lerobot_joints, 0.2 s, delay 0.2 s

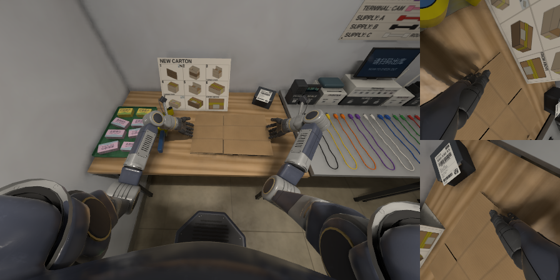R joints 8 34 22 73 26 -94 61, 582 -233 881, 22 90 -37, 42 -43 -80, 32, tips 56 104 74, 26 141 101, 4 162 90, -18 154 85, -40 123 85. L joints 36 30 -44 77 58 -67 91, 581 89 879, 23 -96 -16, -40 -25 88, 32, tips 55 -104 74, 27 -144 97, 5 -159 95, -16 -151 89, -40 -123 85. Torso joints 586. Base. Head 3 56. Camera 102 4 1436, 56 3 -83, 6 -100 0
{"right_j1.pos": 8.0, "right_j2.pos": 33.6, "right_j3.pos": 22.3, "right_j4.pos": 73.5, "right_j5.pos": 25.6, "right_j6.pos": -93.5, "right_j7.pos": 60.7, "right_grip.pos": 34, "right_thumb_x.pos": 55.7, "right_thumb_y.pos": 103.8, "right_thumb_z.pos": 74.1, "right_index_x.pos": 26.4, "right_index_y.pos": 140.7, "right_index_z.pos": 100.5, "right_middle_x.pos": 3.7, "right_middle_y.pos": 161.8, "right_middle_z.pos": 90.1, "right_ring_x.pos": -18.0, "right_ring_y.pos": 153.5, "right_ring_z.pos": 85.4, "right_little_x.pos": -40.1, "right_little_y.pos": 122.9, "right_little_z.pos": 85.1, "left_j1.pos": 36.0, "left_j2.pos": 30.1, "left_j3.pos": -44.0, "left_j4.pos": 77.2, "left_j5.pos": 57.9, "left_j6.pos": -67.1, "left_j7.pos": 91.2, "left_grip.pos": 34, "left_thumb_x.pos": 55.3, "left_thumb_y.pos": -104.1, "left_thumb_z.pos": 74.0, "left_index_x.pos": 27.2, "left_index_y.pos": -143.7, "left_index_z.pos": 97.1, "left_middle_x.pos": 5.3, "left_middle_y.pos": -159.0, "left_middle_z.pos": 94.7, "left_ring_x.pos": -16.0, "left_ring_y.pos": -150.9, "left_ring_z.pos": 89.2, "left_little_x.pos": -39.5, "left_little_y.pos": -123.2, "left_little_z.pos": 85.3, "t1.pos": 586.4, "forward.pos": 0.0, "left.pos": 0.0, "turn_left.pos": 0.0, "pan.pos": 3.5, "tilt.pos": 56.1}

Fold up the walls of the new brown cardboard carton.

{"right_j1.pos": 2.8, "right_j2.pos": 32.7, "right_j3.pos": 19.8, "right_j4.pos": 78.5, "right_j5.pos": 23.2, "right_j6.pos": -93.6, "right_j7.pos": 66.7, "right_grip.pos": 19, "right_thumb_x.pos": 55.6, "right_thumb_y.pos": 103.7, "right_thumb_z.pos": 74.1, "right_index_x.pos": 27.1, "right_index_y.pos": 143.4, "right_index_z.pos": 97.0, "right_middle_x.pos": 4.5, "right_middle_y.pos": 147.0, "right_middle_z.pos": 108.8, "right_ring_x.pos": -20.3, "right_ring_y.pos": 143.1, "right_ring_z.pos": 98.8, "right_little_x.pos": -40.2, "right_little_y.pos": 122.9, "right_little_z.pos": 85.1, "left_j1.pos": 33.3, "left_j2.pos": 30.1, "left_j3.pos": -46.0, "left_j4.pos": 75.0, "left_j5.pos": 61.4, "left_j6.pos": -63.0, "left_j7.pos": 91.3, "left_grip.pos": 19, "left_thumb_x.pos": 55.3, "left_thumb_y.pos": -104.1, "left_thumb_z.pos": 73.9, "left_index_x.pos": 27.0, "left_index_y.pos": -142.9, "left_index_z.pos": 97.8, "left_middle_x.pos": 3.8, "left_middle_y.pos": -149.5, "left_middle_z.pos": 105.7, "left_ring_x.pos": -21.2, "left_ring_y.pos": -142.9, "left_ring_z.pos": 99.1, "left_little_x.pos": -39.5, "left_little_y.pos": -123.2, "left_little_z.pos": 85.3, "t1.pos": 586.1, "forward.pos": 0.1, "left.pos": 0.0, "turn_left.pos": 0.0, "pan.pos": 3.5, "tilt.pos": 56.0}
